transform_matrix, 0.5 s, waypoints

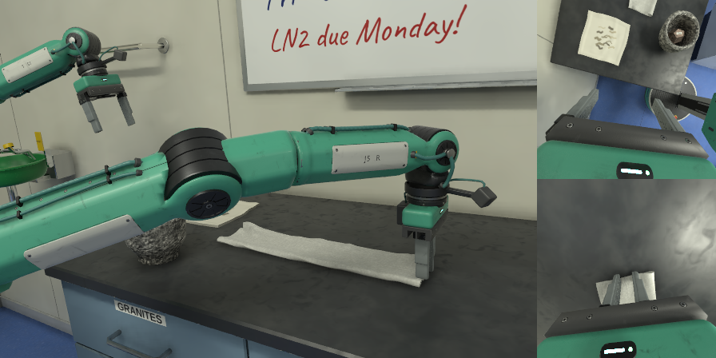R 606 -779 865, -1 0 -100, -100 4 1, 21. L 620 -18 1106, 2 -31 -95, -100 -8 0, 100. Camera -113 -935 1228, 81 52 -26, 52 -85 -8
right matrix: -0.042 -0.999 -0.009 0.606 -0.999 0.042 0.004 -0.779 -0.003 0.009 -1.000 0.865; gripper: 0.021
left matrix: 0.080 -0.997 0.021 0.620 -0.947 -0.082 -0.311 -0.018 0.312 0.004 -0.950 1.106; gripper: 0.100

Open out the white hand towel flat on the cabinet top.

right matrix: -0.048 -0.999 -0.013 0.607 -0.999 0.048 0.002 -0.777 -0.001 0.013 -1.000 0.872; gripper: 0.038
